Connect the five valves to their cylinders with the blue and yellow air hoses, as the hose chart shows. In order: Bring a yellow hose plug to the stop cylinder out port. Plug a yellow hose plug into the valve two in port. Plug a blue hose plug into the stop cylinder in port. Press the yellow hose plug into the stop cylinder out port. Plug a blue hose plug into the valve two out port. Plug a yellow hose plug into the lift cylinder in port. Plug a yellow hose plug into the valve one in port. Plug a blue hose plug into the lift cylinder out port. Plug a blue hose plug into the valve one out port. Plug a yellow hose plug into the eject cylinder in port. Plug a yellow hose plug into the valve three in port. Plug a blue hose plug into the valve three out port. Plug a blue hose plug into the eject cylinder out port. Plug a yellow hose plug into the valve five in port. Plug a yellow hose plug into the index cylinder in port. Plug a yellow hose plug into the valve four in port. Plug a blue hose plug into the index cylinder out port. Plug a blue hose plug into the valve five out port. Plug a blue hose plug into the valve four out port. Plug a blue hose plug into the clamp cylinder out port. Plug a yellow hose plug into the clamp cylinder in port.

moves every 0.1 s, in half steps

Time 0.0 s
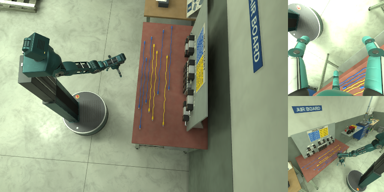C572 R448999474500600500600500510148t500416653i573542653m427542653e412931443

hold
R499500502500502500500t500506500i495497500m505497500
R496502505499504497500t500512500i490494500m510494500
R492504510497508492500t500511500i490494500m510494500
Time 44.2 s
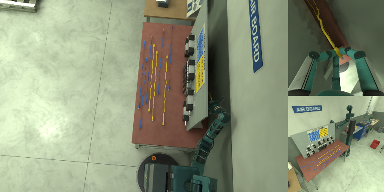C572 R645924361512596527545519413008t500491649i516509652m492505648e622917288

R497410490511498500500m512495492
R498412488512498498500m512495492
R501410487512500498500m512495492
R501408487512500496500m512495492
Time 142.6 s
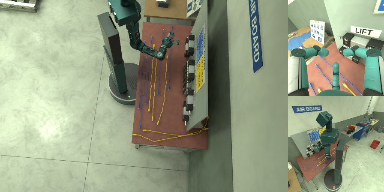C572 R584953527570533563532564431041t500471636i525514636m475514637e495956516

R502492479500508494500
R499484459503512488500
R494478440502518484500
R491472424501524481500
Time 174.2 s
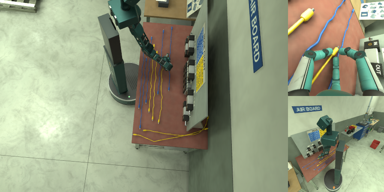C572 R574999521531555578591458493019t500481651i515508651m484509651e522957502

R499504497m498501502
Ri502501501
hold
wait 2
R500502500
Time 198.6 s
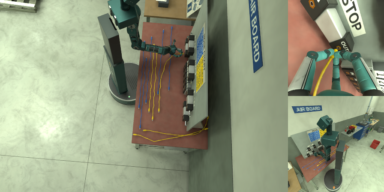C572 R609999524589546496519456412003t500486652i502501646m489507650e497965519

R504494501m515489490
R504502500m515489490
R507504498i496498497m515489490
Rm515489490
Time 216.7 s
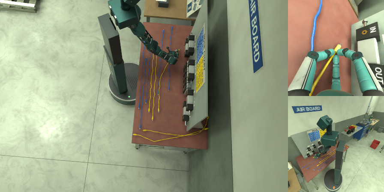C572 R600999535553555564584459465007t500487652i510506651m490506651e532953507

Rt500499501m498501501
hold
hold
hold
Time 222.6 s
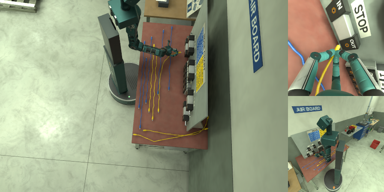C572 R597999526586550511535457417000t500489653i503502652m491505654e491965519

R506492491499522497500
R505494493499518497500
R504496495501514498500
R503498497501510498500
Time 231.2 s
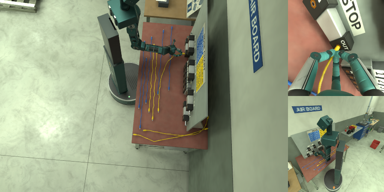C572 R607999524587549497521457412000t500490653i501501650m492505654e497965519

hold
hold
hold
R519498497
R520498497
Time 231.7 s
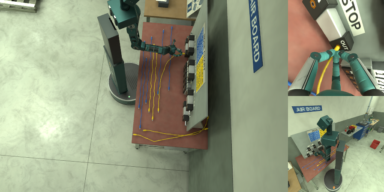C572 R608999524587549497521457412000t500490653i501501650m492505654e497965519

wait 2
Rt500508496i495497497m512493493
hold
Rt500510496i493496496m514492492
Rt500510495i492495495m515491491
Rt500511494i491495494m516491490
Rt500512494i490494493m517490489
R516500498t500513493i489494492m518489488
R519500497i488493491m519489487
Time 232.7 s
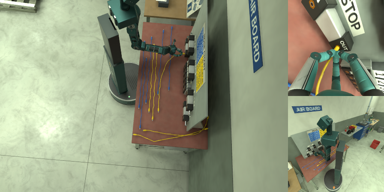C572 R608999524587549497521457412000t500491652i501500650m491505654e498965519

R520500497t500514492i487493490m520488486
Rt500515492i486492490m521488486
Rt500516491i485492489m522487484
Ri484491488m523487483
Rt500517490i483490487m524486482
Rt500518489i483490486m525485481
Rt500519489i482489486m526485481
Rt500520488i481489484m527484479
Ri480488483m528484478
R520500497t500521487i479488482m529483477
R522500498
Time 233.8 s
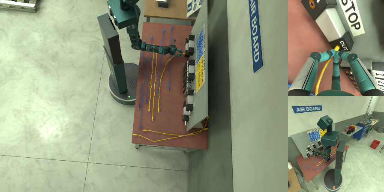C572 R608999524587549497521457412000t500491652i500500649m491505654e498965519

R525500497
hold
hold
hold
R525500497499500497500
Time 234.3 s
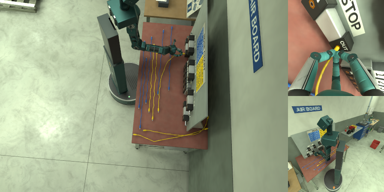C572 R608999524587550497521457412000t500491652i500500649m491505654e498965518

hold
hold
R527500498
R529500496
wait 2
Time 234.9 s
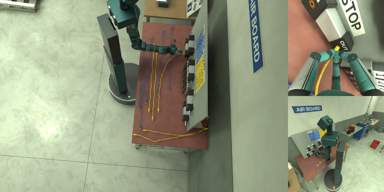C572 R608999524587550497522457412000t500491652i500500649m491505654e499965518

hold
hold
hold
R531500497
R534500496
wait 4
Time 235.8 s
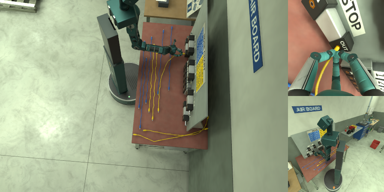C572 R608999524586550497522457412000t500491652i500500649m491505654e499965518

hold
R524500499
R515500500
R513502499
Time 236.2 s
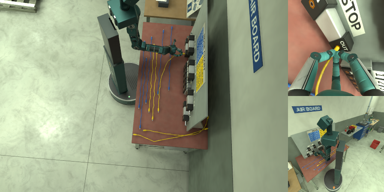C572 R608999524587550497521457412000t500491652i500500649m491505654e498965519

hold
hold
hold
hold
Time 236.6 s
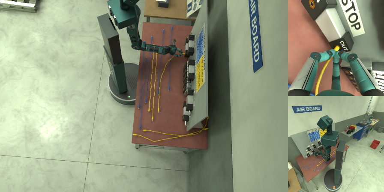C572 R608999524587549497521457412000t500491652i500500649m491505654e498965519

R506502500
R502502501
R500502500
hold
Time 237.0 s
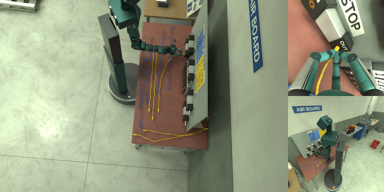C572 R608999524587549497521457412000t500491652i500500649m492505654e497965519

hold
Rt500519489i482490486m526485480
Rt500516491i486492490m522487484
hold
Rt500518490i484491487m525486482
Rt500520488i482489484m527484479
Rt500522487i480488482m529483477
R498502499
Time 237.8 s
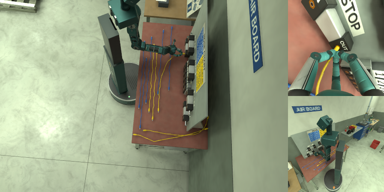C572 R608999524587548497521457412000t500491652i499500649m492505654e497965519

R496502500
Rt500519488i482490485m526485480
Rt500520487i481489483m528484478
Rt500521487i480488482m528484477
hold
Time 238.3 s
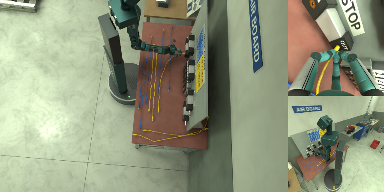C572 R608999524587548497521457412000t500491652i500500649m492504653e496965519

hold
R497500501
R496500500
hold
Rt500518489i482490485m525486481
Rt500519488i481489484m526485479
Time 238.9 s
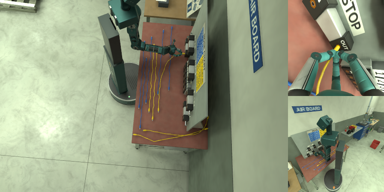C572 R607999524587548497521457412000t500492652i500500649m493504653e496965519

Rt500520487i480488482m528484478
hold
hold
R496500500
R494500500
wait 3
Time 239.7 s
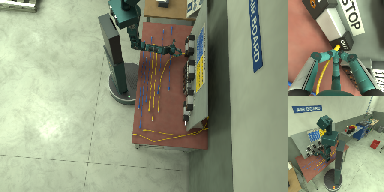C572 R607999524588548497521457412000t500492652i500500649m493504653e496965519

hold
Rt500518490i483490486m524486482
Rt500514492i487493490m519489486
Rt500509495i492495495m514492491
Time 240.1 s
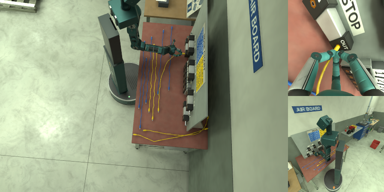C572 R607999524588548497521457412000t500492652i500500650m493504653e496965519

Rt500505497i497498498m509495495
hold
Rt500507496i495497497m510494494
Rt500508496m511493493
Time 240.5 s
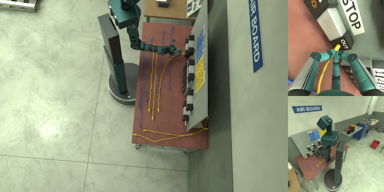C572 R607999524587548497521457412000t500491652i500500650m493504653e495965519

Rt500506497i496498498m509495494
Rt500500499i504502500m502499497
Rt500494500i511507502m495503499
Rt500493500i513508502m493504499
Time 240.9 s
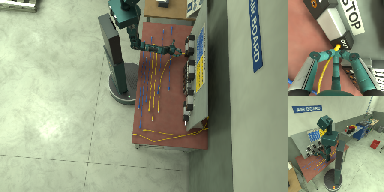C572 R607999524587548497521457412003t500488652i506503650m491505652e495965519

R500500500t500493500
Rt500497500i506503501
Rm498501501
hold
R497498501
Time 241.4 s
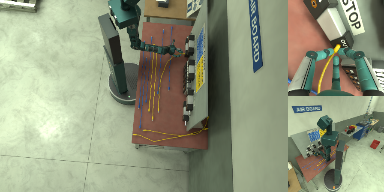C572 R607999524587548497521457412016t500483652i514508652m486508652e495965519

R496496500
R489488500
R483478500
R475466499
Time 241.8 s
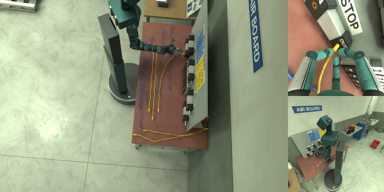C572 R605999524587549497521457412016t500483652i514508652m485508653e493965519

R467458498
R462460494500502500500
R460470487500504500500
R462478470501510503500
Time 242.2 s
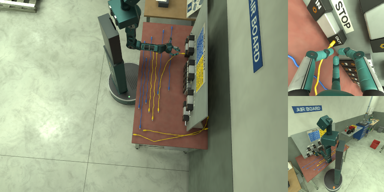C572 R598999523587549496520457412016t500483652i514508652m485508653e485965521

R464482454500516504500
R461484435502524505500
R458488421502532507500
R458488410502536507500
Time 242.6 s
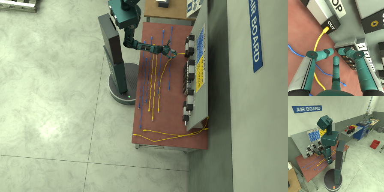C572 R588999509583553482507459409016t500484652i514508652m486508653e478965523

R459488407502538507500
R458492404502538507500
R460494405502538507500
R464496406500538504500
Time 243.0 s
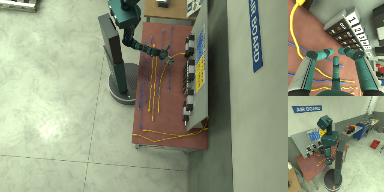C572 R579997488573557462485460410016t500484652i514508652m486508653e477964527

R466498411499536504500
R469500415499534504500
R469502415499534502500
R469506415500536500500
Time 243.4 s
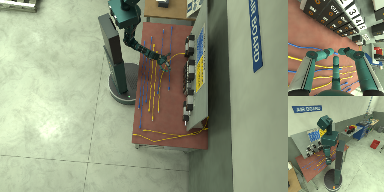C572 R572997469560558446464460416016t500484652i514508652m486508653e480965527

R467510414500538500500
R467512414497538501500
R468514412498536499500
R472514414498536499500
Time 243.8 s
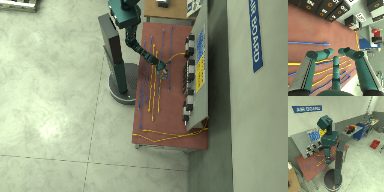C572 R565999450544558432443459429016t500484652i514508652m486508653e484965525

R472516414498536499500
R474518419498534499500
R477522422498532499500
R479522423498528499500
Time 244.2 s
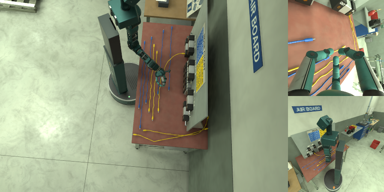C572 R559999432526557422427459446016t500484652i514508652m486508653e490965519

R480520425498526499500
R480520430498524499500
R484522438500520500500
R485526440499518502500
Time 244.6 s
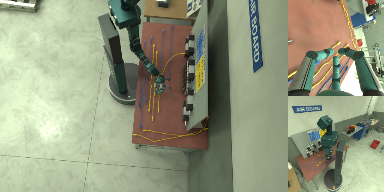C572 R555999417513556418418459459016t500484652i514508652m486508653e495965511

R486530443499518502500
R487534445498516499500
R487536445498516499500
R489536451500514500500
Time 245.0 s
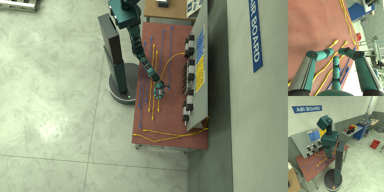C572 R551999405502555417414459470016t500484652i514508652m486508653e500963502

R491532458500510500500
R493526469500506500500
R497518480500504500500
R499508491
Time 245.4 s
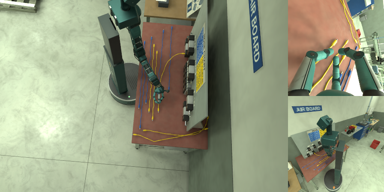C572 R550999398497555417413458475016t500484652i514508652m486508653e504960495

R501502498
R500500500500500500500
hold
R500500500
R501502498
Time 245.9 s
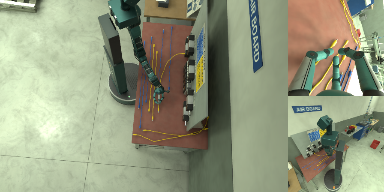C572 R550999397497555417412459475016t500484652i514508652m486508653e504960495

R502506494
R503508486
R502512477
R502516473498498499500
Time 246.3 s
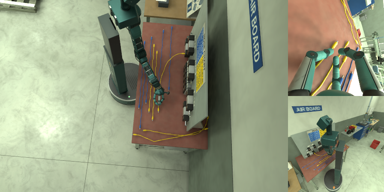C572 R551999394497555417412458475016t500484652i514508652m486508653e506959491

R502518473
R502518477
R503518482
R500516489
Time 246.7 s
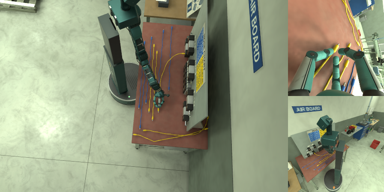C572 R551999389498554416412458475016t500484652i514508652m486508653e509955483

R498514493
R500512496
hold
R501502498
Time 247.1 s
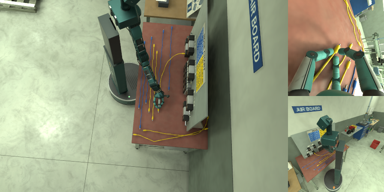C572 R551999388498554416413458475016t500484652i514508652m486508653e511952479

hold
hold
hold
R500502500
hold
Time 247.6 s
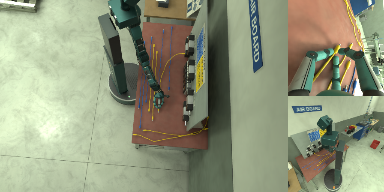C572 R551999388498554416413458475016t500484652i514508652m486508652e511952479

hold
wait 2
R499504502t500502501i498499501m503498500
Rt500504500i497498500m504497500
R499506502t500504500i496498500
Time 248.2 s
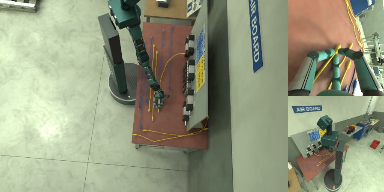C572 R551999388498554416412459475012t500486652i513507653m488507652e512952479

Rt500505500i495497500m504497500
R498504499m504498500
Rt500504500i496498500m504497500
Rt500499500i495497500
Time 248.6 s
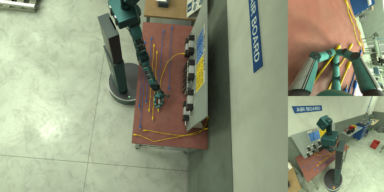C572 R551999388498554416412459475004t500489653i508505653m491505653e512951478

Rt500500499i495497500m501499499
Ri495497500
Rt500501500i498499499m503498499
Rt500507497i492495494m510494495
hold
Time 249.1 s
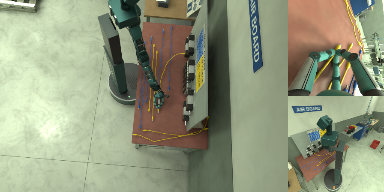C572 R551999388498554416412459475002t500489653i506503653m491505653e512951478

hold
hold
R499500502
R499496502
R500490500i493496496
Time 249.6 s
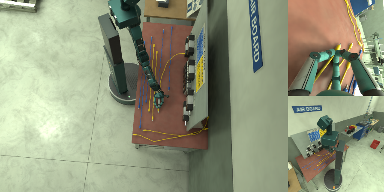C572 R551999388498555416413459475001t500489653i504503652m491505653e511952479

R499486497
R499488497
hold
hold
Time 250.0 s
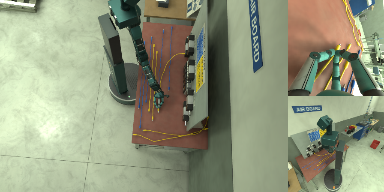C572 R551999388498555416412459475001t500489653i504502652m491505653e510953481

hold
R502492501
R503482503500498500500
R505466509500496500500
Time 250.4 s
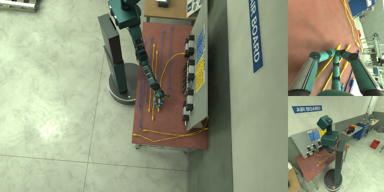C572 R551999388499555416413459474001t500489653i504502652m491505653e509954483

R506450513500494500500
R508442518500492500500
R510440523500490500500
R513444527500488500500
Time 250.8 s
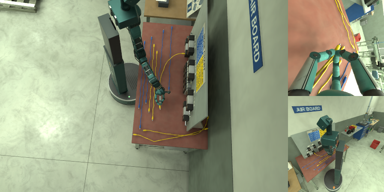C572 R553999393504555417415459468001t500489653i504502652m491505653e505959491

R514450529497486501500
R517454533498482499500
R520456538498476499500
R523456541498472499500
